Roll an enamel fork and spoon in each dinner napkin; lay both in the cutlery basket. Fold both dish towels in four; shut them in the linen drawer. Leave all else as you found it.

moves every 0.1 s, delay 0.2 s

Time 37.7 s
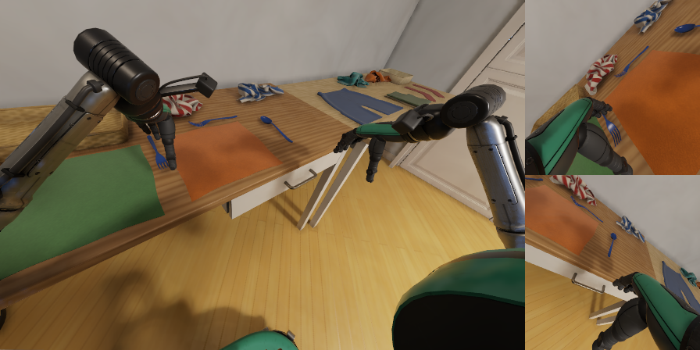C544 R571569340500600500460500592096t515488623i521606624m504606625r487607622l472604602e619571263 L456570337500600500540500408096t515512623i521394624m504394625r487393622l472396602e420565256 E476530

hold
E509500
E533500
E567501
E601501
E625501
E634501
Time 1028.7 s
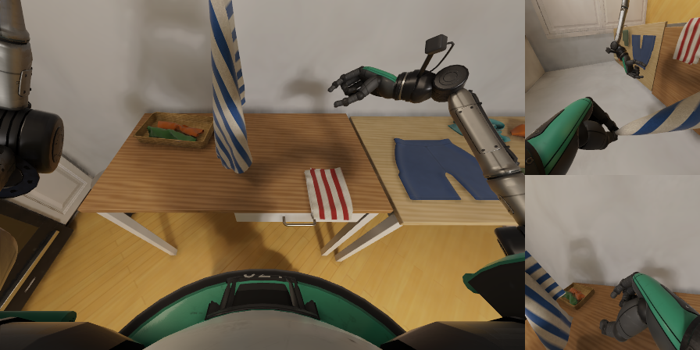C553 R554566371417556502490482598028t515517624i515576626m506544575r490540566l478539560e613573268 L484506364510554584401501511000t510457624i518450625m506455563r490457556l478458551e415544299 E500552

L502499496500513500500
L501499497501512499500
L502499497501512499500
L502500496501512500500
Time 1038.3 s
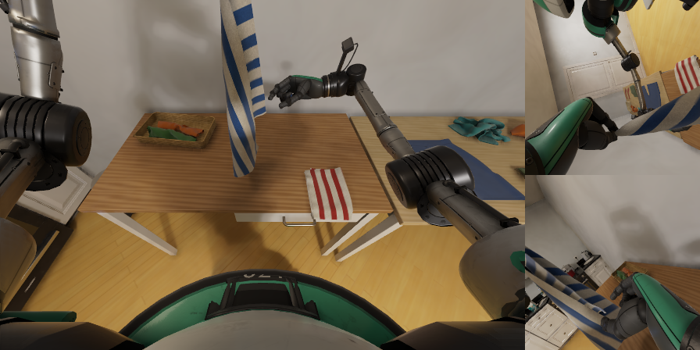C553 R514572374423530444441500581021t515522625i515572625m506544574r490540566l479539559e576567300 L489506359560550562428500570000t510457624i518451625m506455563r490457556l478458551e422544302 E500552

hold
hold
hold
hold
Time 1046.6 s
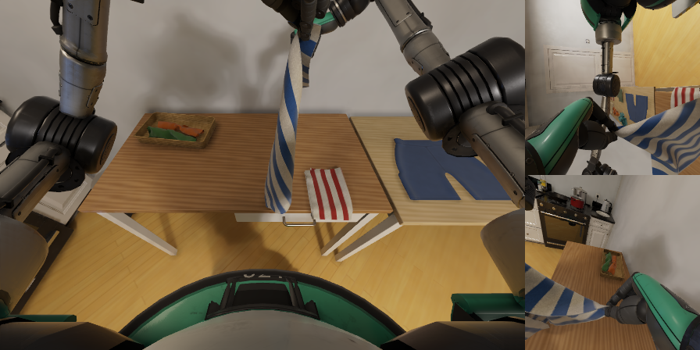C553 R528556386486597480409496542000t514540626i516553626m506545563r490543556l478542551e568533309 L519522331540571558418500557000t510457624i518451625m506455563r490457556l478458551e429548304 E500552

R506484505514491492500 L514505491497498502500
R506484504514491493500 L514505492497498502500
R506483502513491495500 L514505493497497501500
R506482501513492497500 L513506494498497501500
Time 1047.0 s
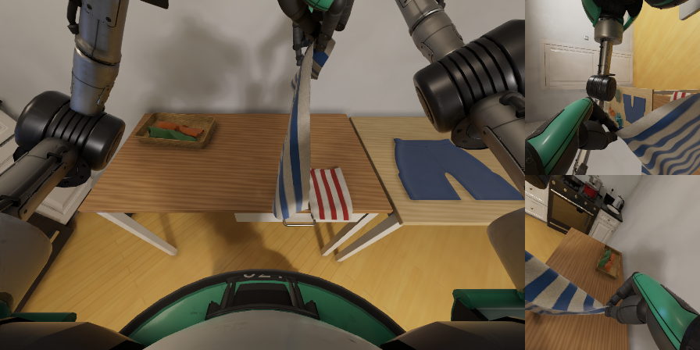C553 R530550389499600499404499530000t514540626i516553626m506545563r490543556l478542551e569529308 L525524327536574556416500555000t510457624i518451625m506455563r490457556l478458551e433547305 E500552

R506480500513492498500 L513506494498497501500
R506481500513491499500 L513505495498497501500
R505481499514491499500 L512505496497497501500
R505481499514491498500e516500496 L512505496497498502500e505493502
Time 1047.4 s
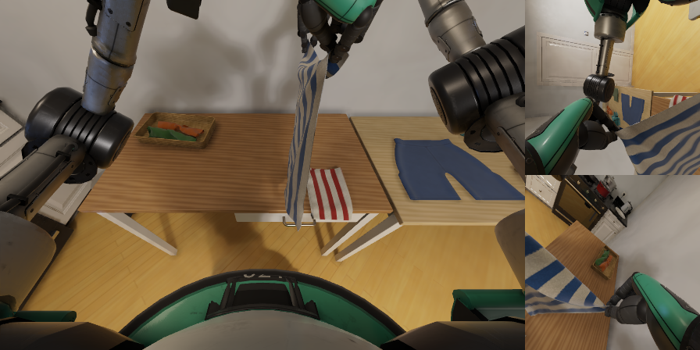C553 R533543390502598518402499518000t514540626i516553626m506545563r490543556l478542551e573529308 L530527325533577555414500551000t510457624i518451625m506455563r490457556l478458551e436546306 E500552

R506481499513492498500 L512506496498497502500e503490502
R507481499513492498500 L512505496498497501500e503489502
R506482499513491499500 L511505496498497501500e502491501
R504487500509493499500 L508504497498498501500e502493501
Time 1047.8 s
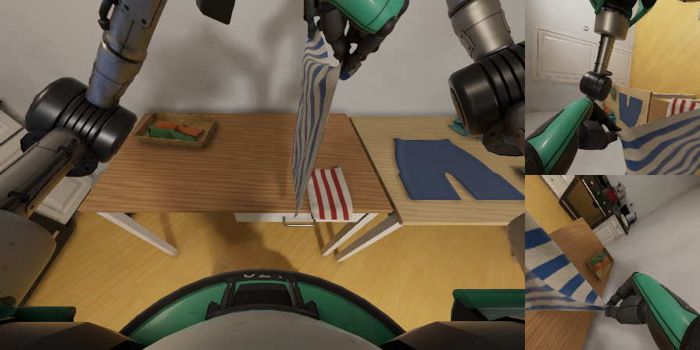C553 R535535391501593537400499505000t513540626i516553626m506545563r490543556l478542551e579529306 L535529324528580553412500547000t510457624i518451625m506455563r490457556l478458551e438543306 E500552

R502493500
R500499500501500500500
hold
hold
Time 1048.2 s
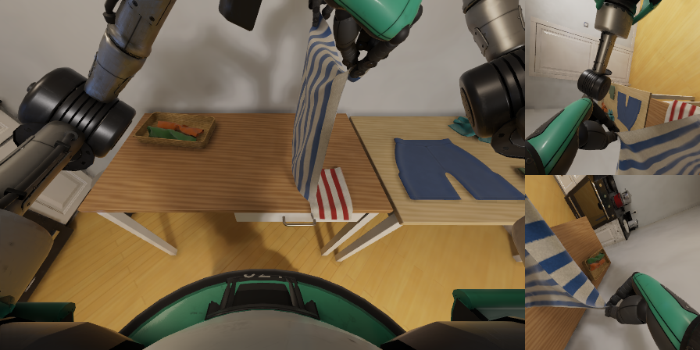C553 R537530391499589546400500498000t513540626i516553626m506545563r490543556l478542551e582529306 L537530323526581552411500545000t510457624i518451625m506455563r490457556l478458551e439540307 E500552

hold
hold
hold
hold
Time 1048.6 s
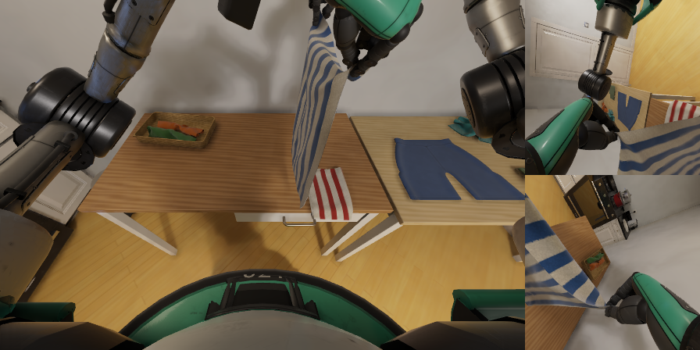C553 R537530391499588547400500498000t513540626i516553626m506545563r490543556l478542551e583529305 L537530323526581552411500545000t510457624i518451625m506455563r490457556l478458551e439541307 E500552

hold
hold
hold
hold
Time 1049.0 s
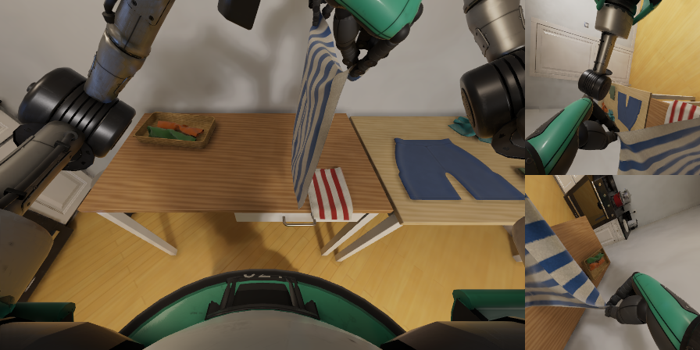C553 R537530391499588547400500498000t513540626i516553626m506545563r490543556l478542551e583529305 L537530323527581552411500545000t510457624i518451625m506455563r490457556l478458551e439541307 E500552

hold
hold
hold
hold
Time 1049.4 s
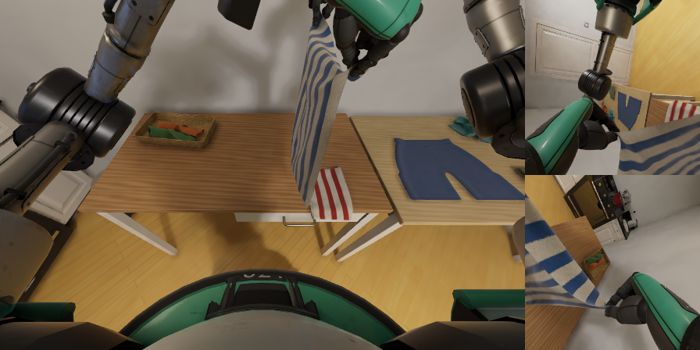C553 R537530391499588547400500498000t513540626i516553626m506545563r490543556l478542551e583529305 L537530323526581552411500545000t510457624i518451625m506455563r490457556l478458551e439541307 E500552

hold
hold
hold
hold
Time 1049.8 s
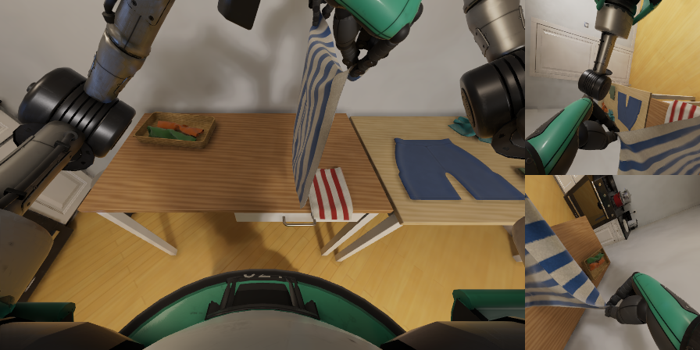C553 R537530391499588547400500498000t513540626i516553626m506545563r490543556l478542551e583529305 L537530323526581552411500545000t510457624i518451625m506455563r490457556l478458551e439541307 E500552

hold
hold
hold
hold
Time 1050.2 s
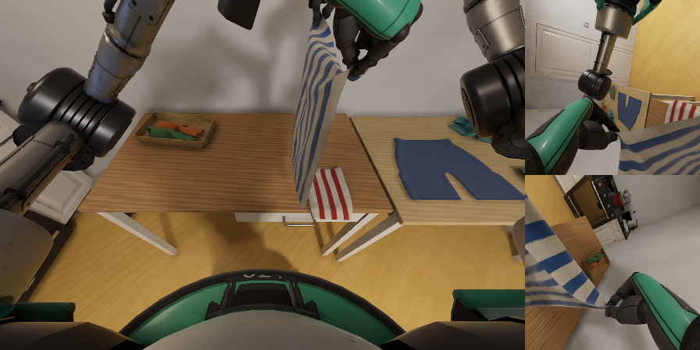C553 R537530391499588547400500498000t513540626i516553626m506545563r490543556l478542551e583529305 L537530323526581552411500545000t510457624i518451625m506455563r490457556l478458551e439541307 E500552

hold
hold
R500500502498500500500 L500500498502498499500
R500499504495500500500 L500500497504496498500
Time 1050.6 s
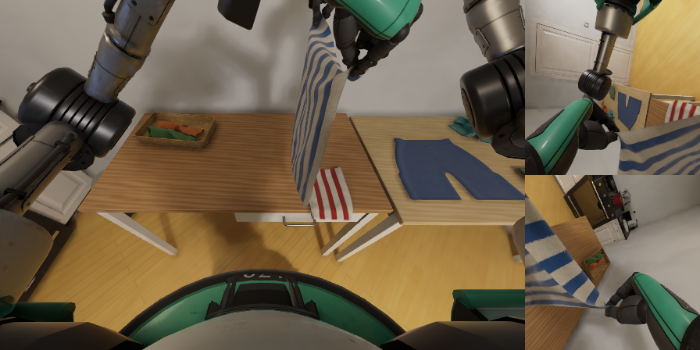C553 R537530391499588547400500498000t513540626i516553626m506545563r490543556l478542551e583529305 L537530323526581552411500545000t510457624i518451625m506455563r490457556l478458551e439541307 E500552

R499499504493500499500 L500500497506495497500
R499499504493500499500 L499500497506495497500
R499499504494500500500 L499501497506495497500
R500499503495500500500 L500501497506496498500
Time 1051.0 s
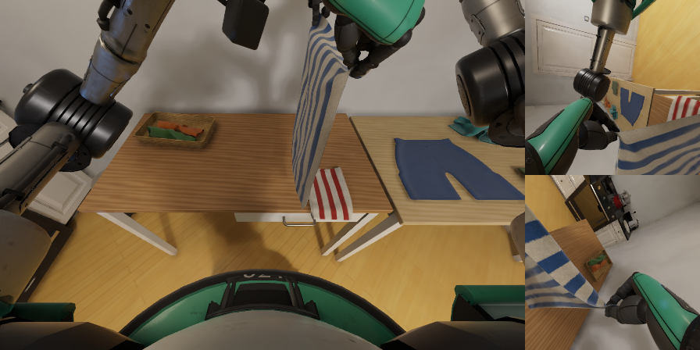C553 R536530392499592540400500498000t513540626i516553626m506545563r490543556l478542551e578525306 L537530322526577559408500540000t510457624i518451625m506455563r490457556l478458551e438541307 E500552

R501499502497500500500
L501499498501499499500
hold
R500500500
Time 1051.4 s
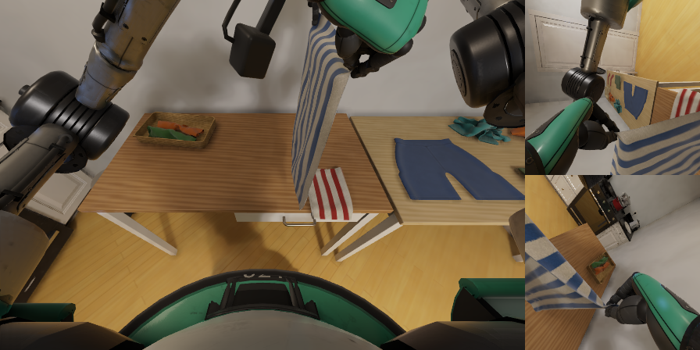C553 R537530393499594534400500498000t513540626i516553626m506545563r490543556l478542551e571519307 L537530322525572564407500536000t509456624i518451625m506455563r490457556l478458551e436541306 E500552

hold
hold
hold
hold
hold
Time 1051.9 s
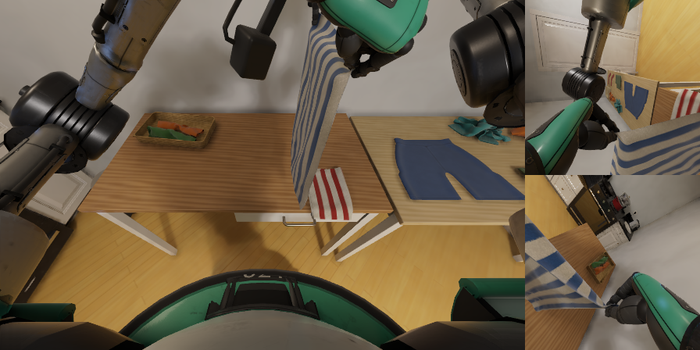C553 R537530393499594534400500498000t513540626i516553626m506545563r490543556l478542551e571519307 L538530322525572564407500536000t509456624i518451625m506455563r490457556l478458551e436542306 E500552

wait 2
R499506501 L499507500
R499513501 L499515500
R498517502 L498519501
R498516502 L498518501
R497515501 L497517501
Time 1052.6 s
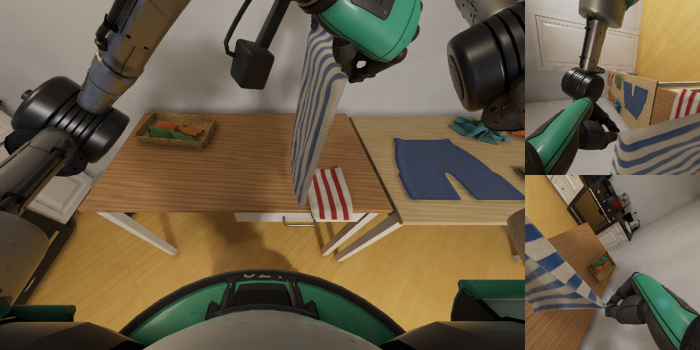C553 R536532394499594534400500498000t513540626i516553626m506545563r490543556l478542551e572521307 L537533322525572565407500536000t509456624i518451625m506455563r490457556l478458551e435544306 E500552

R496515500 L496517499
R494514500 L494516499
R492515500 L492514499499500501500
R491515499 L490514500498501501500
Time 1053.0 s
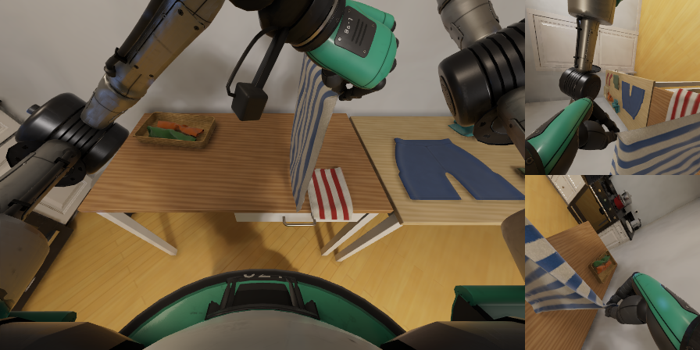C553 R535539394499594534400500498000t513540626i516553626m506545563r490543556l478542551e574526307 L536540322525572564407500536000t509456624i518451625m506455563r490457556l478458551e432548304 E500552

R490514499501500500500 L490514500498501501500
R490514500 L489514500
R490514500501500500500 L489513500498500501500
R489513500501500500500 L489513500498501501500
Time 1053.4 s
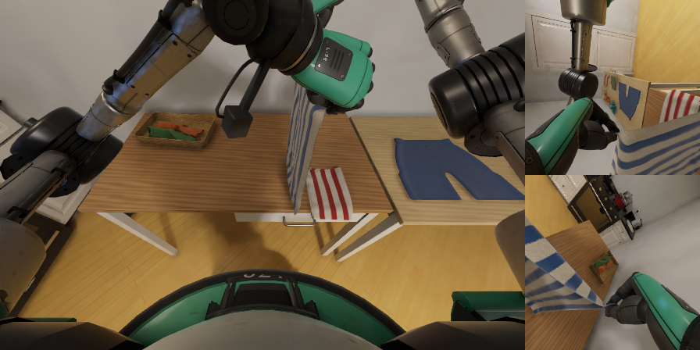C553 R532545394499594535400500498000t513540626i516553626m506545563r490543556l478542551e575532308 L533547322525574563407500537000t509456624i518451625m506455563r490457556l478458551e428552302 E500552

R489513500 L489513500498501501500
R488513500501500500500 L489513499498501501500
R488513500 L488513499497500501500
R488513500 L487513499497500501500
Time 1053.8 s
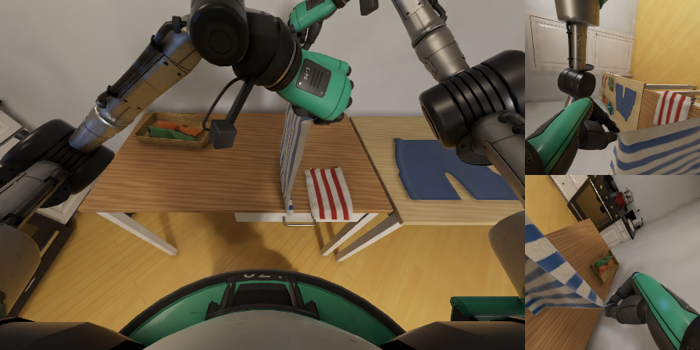C553 R527551394499593536400500498000t513540626i516553626m506545563r490543556l478542551e575536308 L528552322525575561407500538000t509456624i518452625m506455563r490457556l478458551e423556299 E500552

R488512500501500500500 L487512499
R488513500 L487512500498501501500
R487513500e498506499 L487512500497501501500
R486513500501500500500e498506499 L486513500497501501500
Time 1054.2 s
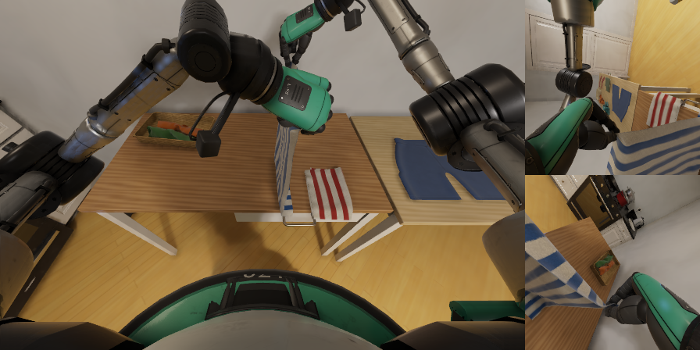C553 R522556394499593536400500498000t513540626i516553626m506545563r490543556l478542551e574540308 L523558322524577558408500538000t508456624i518452625m506455563r490457556l478458551e417559296 E500552

R486514500502500500500e499508499 L486512500498500501500
R485514500 L485513500498500501500
R484513500 L485512499497501501500
R483513499501500500500 L484513499497501501500
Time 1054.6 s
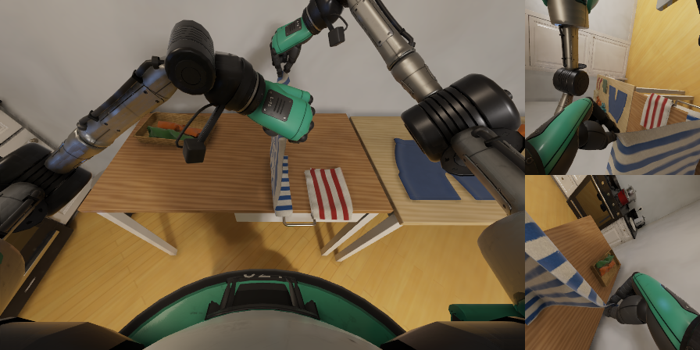C553 R517562394500593538400500498000t513540626i516553626m506545563r490543556l478542551e573543308 L517563322524580556408500539000t508456624i518452625m506455563r490457556l478458551e412561292 E500552

R483514499502500500500 L484513500498501502500
R484514499 L484514501498501502500
R485514499502500501500 L484514501498501501500
R484514498 L484514500497500501500
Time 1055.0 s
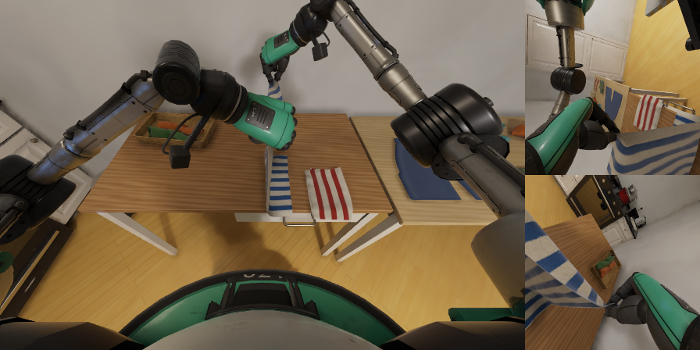C553 R510568394500592539400501498000t513540626i516553626m506545563r490543556l478542551e570546307 L511569322523582553409500540000t508456624i518452625m506455563r490457556l478458551e406563287 E500552

R483514498502500500500 L484514500497500501500
R483514499 L484514500498500501500
R484514500 L484514500498501501500
R485513500502500500500 L485515500498501502500
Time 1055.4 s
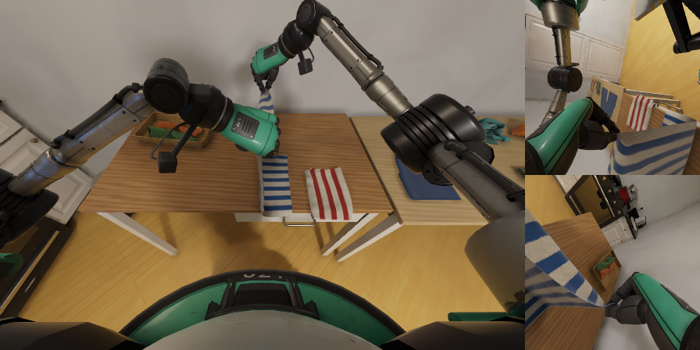C553 R503574393499591541400500498000t513540626i516553626m506545563r490543556l478542551e568549307 L504575322523584549409500541000t508456624i518453624m506455563r490457556l478458551e401564282 E500552

R485514500 L485516499497501502500
R485515500 L484515499
R484515500501500500500 L484513499498501501500
R484514500502500500500 L484513500498501501500
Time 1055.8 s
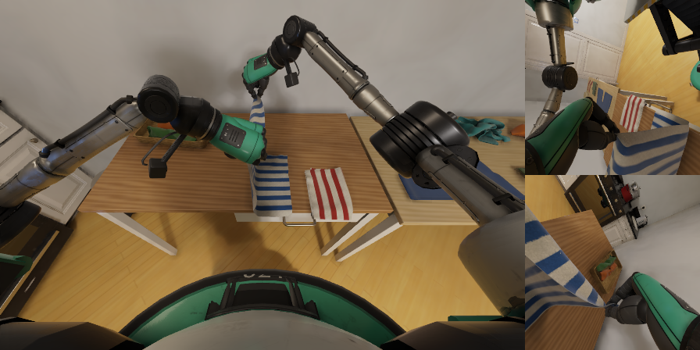C553 R497579393499590543400500498000t513540626i516553626m506545563r490543556l478542551e564552307 L498581322522586547409500542000t508456624i518453624m506455563r490457556l478458551e397564276 E500552

R485515500 L484515500497501501500
R485516500502500500500 L485515500497500501500
R486516499 L486515499498500501500
R485515499502500501500 L486515499498501502500
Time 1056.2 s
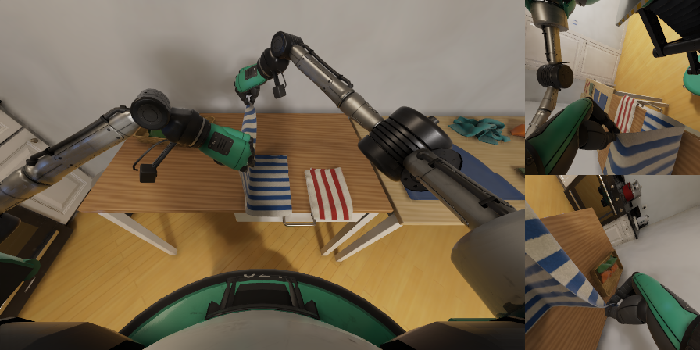C553 R490586393499590544400500498000t513540626i516553626m506545563r490543556l478542551e560554307 L491587322521587544410500544000t508456624i518453624m506455563r490457556l478458551e393564271 E500552

R485514499 L486515499498501502500
R484515499502500500500 L485515500497501501500
R486514499 L485513500
R491510499 L490508499499500501500
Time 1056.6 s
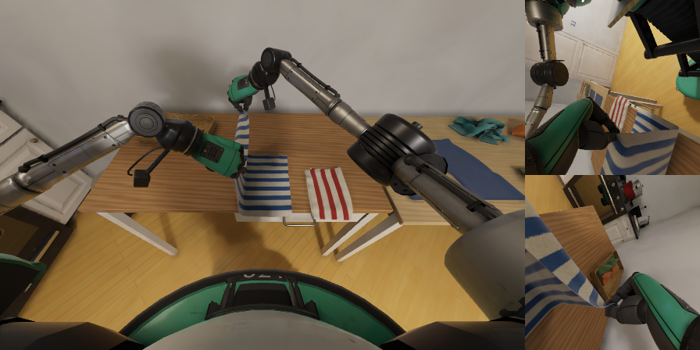C553 R484592393499589546400500498000t513540626i516553626m506545563r490543556l478542551e556556306 L485594322520589541410500545000t508456624i518453624m506455563r490457556l478458551e390563267 E500552

L496503499499500501500
hold
hold
hold
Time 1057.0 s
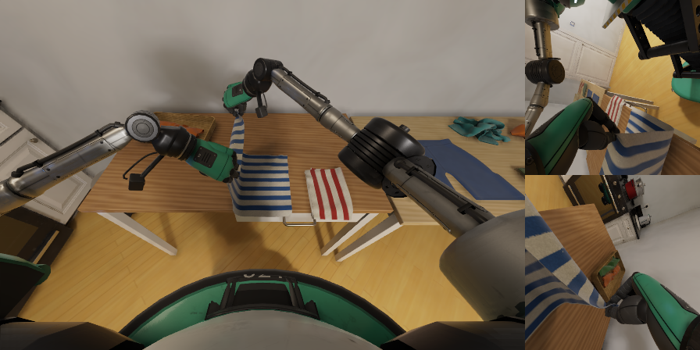C553 R480596392499588547400500498000t513540626i516553626m506545563r490543556l478542551e553557305 L481598322520590539411500545000t508456624i518453624m506455563r490457556l478458551e388563264 E500552

hold
hold
hold
hold
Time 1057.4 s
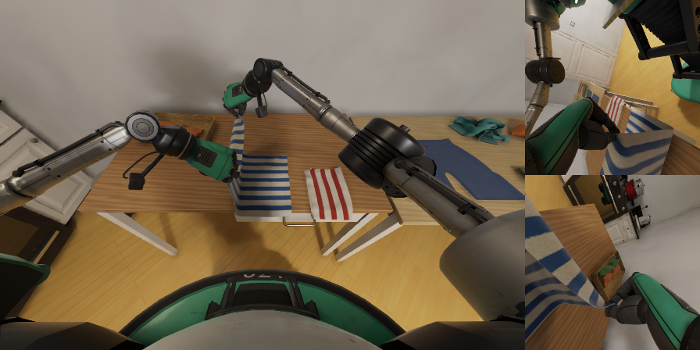C553 R480596392499588547400500498000t513540626i516553626m506545563r490543556l478542551e553557305 L481598322520590538411500545000t508456624i518453624m506455563r490457556l478458551e388563264 E500552

R500499501 L501499500
Re502500502 Le499501501
R500498500e503503503 L500499500e498504502
Re504508504 Le498508502
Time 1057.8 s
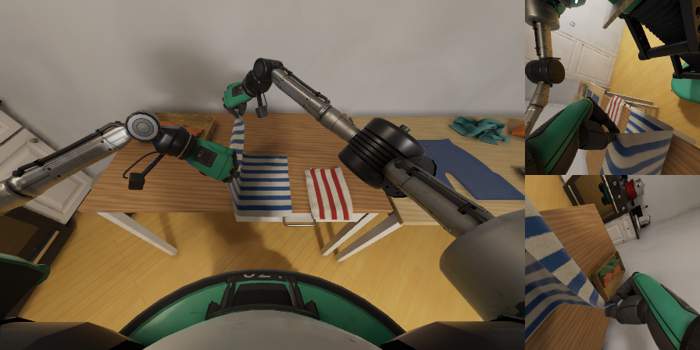C553 R480596392499588547400500498000t513540626i516553626m506545563r490543556l478542551e552557305 L481597322520590538411500545000t508456624i518453624m506455563r490457556l478458551e388563264 E500552

Re504510504 L500498500e498511503
Re504512505 Le498513504
Re504514505 L500498499e498515505
Re504514506 Le499516506
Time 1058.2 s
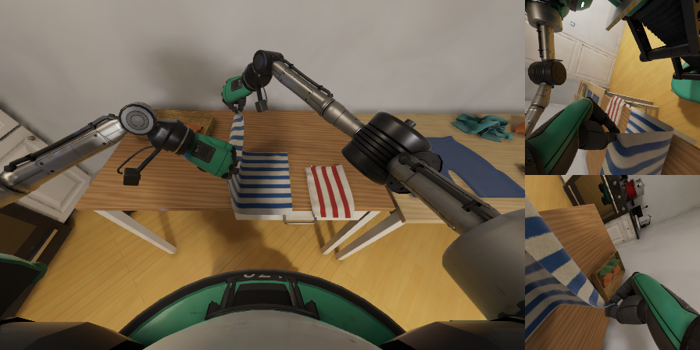C553 R480592392499588547400500498000t513540626i516553626m506545563r490543556l478542551e554555306 L481593321520590539411500545000t508456624i518453624m506455563r490457556l478458551e388561265 E500552

Re504514506 Le499516507
Re503514506 Le499516507
Re503514506 Le499516507
Re503513507 Le500516508
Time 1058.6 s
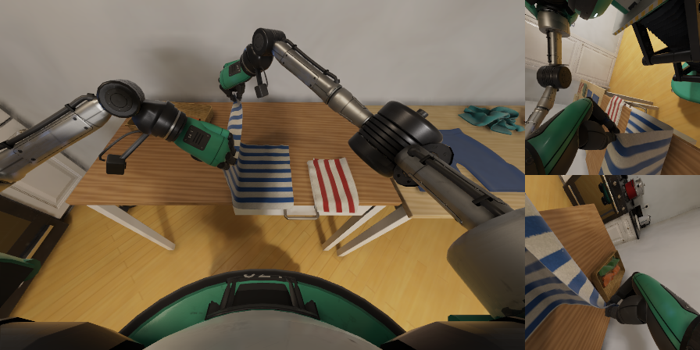C555 R480583390499588547400500498000t513540626i516553626m506545563r490543556l478542551e556552306 L481584319520590539411500545000t508456624i518453624m506455563r490457556l478458551e387559265 E500552

Re503514507 Le500517509
Re502514507 L500500500e500517509
R500500500e501512506 Le500514508
R500500500e501508504 Le500510506
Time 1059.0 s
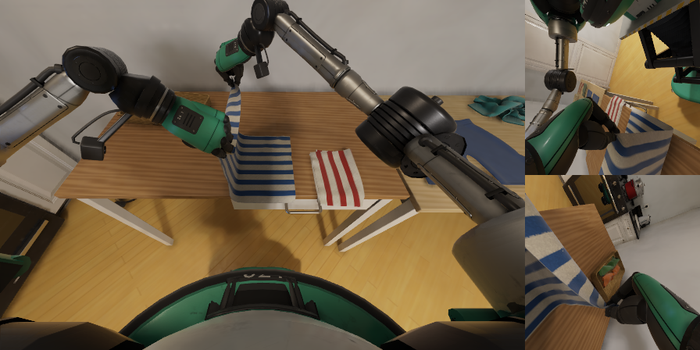C556 R481573387499588547400500498000t513540626i516553626m506545563r490543556l478542551e557549306 L481575316520590539411500545000t508456624i518453624m506455563r490457556l478458551e387556266 E500552

Re501505503 Le500507504
L500501499
L500501499
hold
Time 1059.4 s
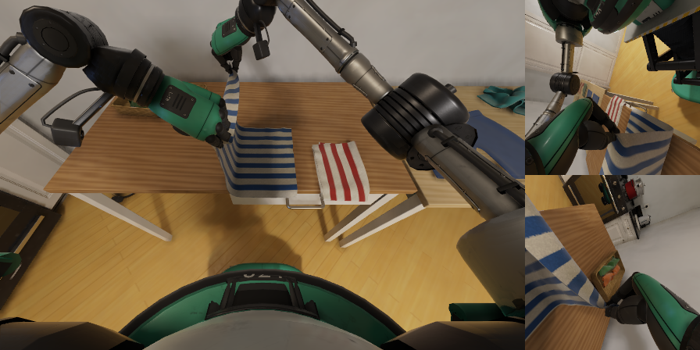C557 R481567385499588547400500498000t513540626i516553626m506545563r490543556l478542551e558546305 L481568314520590539411500545000t508456624i518453624m506455563r490457556l478458551e388554266 E500552

hold
hold
hold
hold
hold
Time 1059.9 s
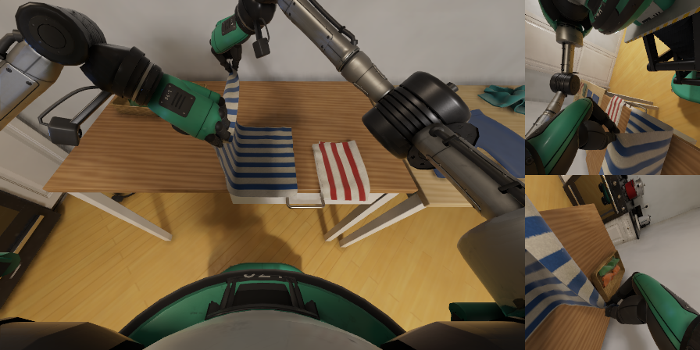C557 R481567385499588547400500498000t513540626i516553626m506545563r490543556l478542551e558546306 L481568314520590538411500545000t508456624i518453624m506455563r490457556l478458551e388554266 E500552

R506505500500499501500 L506504500502498500500
R512510500500498503500 L511509500504497501500
R516514501500498504500 L514511499504496501500
R516514502501498504500 L515510499504496501500
R516514502500498503500 L514510499505496501500
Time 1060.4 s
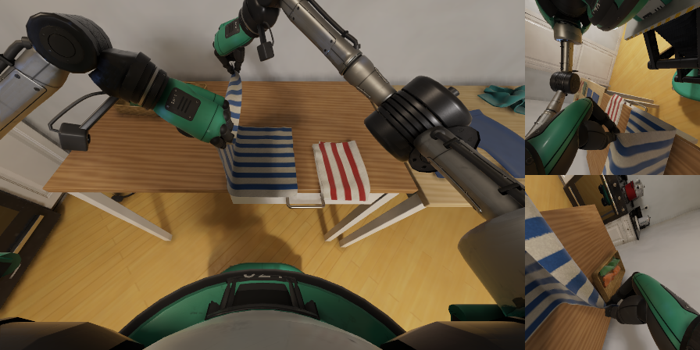C557 R483569385497588547400498497000t513540626i516553626m506545563r490543556l478542551e561548305 L483570314518589541410499543000t508456624i518453624m506455563r490457556l478458551e388555267 E500552

R517514502500498503500 L514510499505496501500
R518513502500498504500 L516511498505495501500
R519513502500498504500 L518512498505495501500
R519512501500497504500 L520512498505495501500
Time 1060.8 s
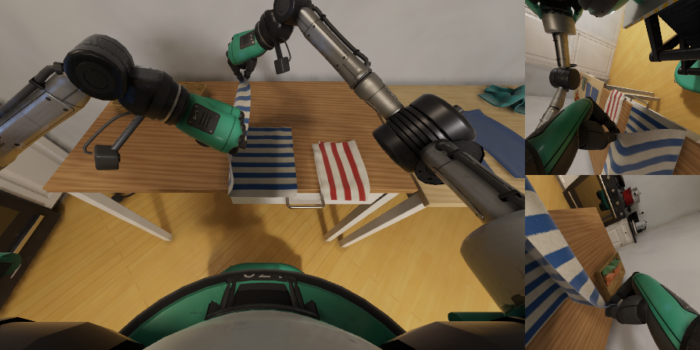C557 R489574385491588547400493494000t513540626i516553626m506545563r490543556l478542551e566554304 L489574314514587547408494538000t508456624i518453624m506455563r490457556l478458551e390557269 E500552

R520512501500498504500 L521511498504495501500
R520512501500498504500 L521511498504495502500
R520512501500498503500 L521512498505495502500
R520513501500498503500 L521513498505495501500
